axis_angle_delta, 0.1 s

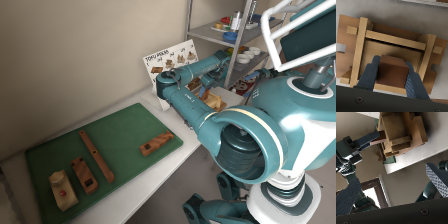R 317 -302 961, 27 91 -31, -6 -31 -95, 110. L 430 -101 939, 24 2 -97, 8 -100 0, 39. Base. Camera -54 525 1448, 59 -48 -64, -61 -79 3

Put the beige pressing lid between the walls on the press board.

right position: 0.0 0.0 0.0; rotation: -0.08 -1.00 -0.03 0.1
left position: -0.1 0.0 -1.3; gripper: 0.1
base: 0.0 0.0 0.0
